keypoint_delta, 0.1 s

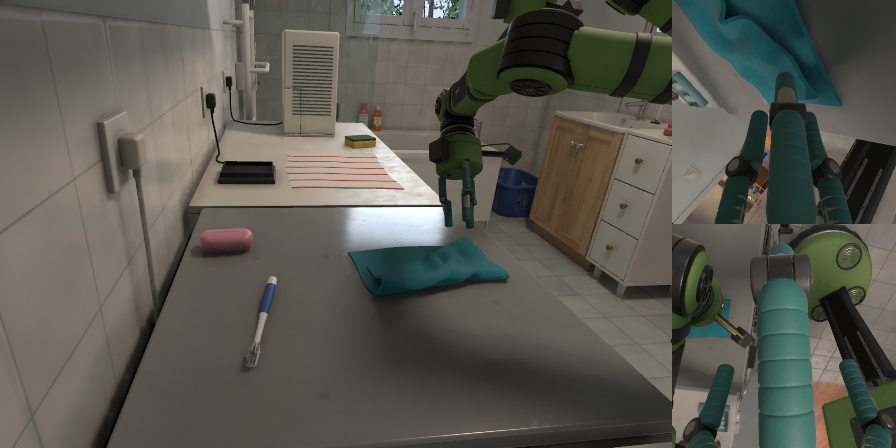R 345 49 854, 0 100 0, 60 0 80, 102. L 234 279 692, -1 75 -67, -5 67 74, 31. Camera 338, 2 40 92, 100 -5 0

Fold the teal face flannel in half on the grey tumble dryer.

R500500500498500496503500503 L494457480500521547500539535
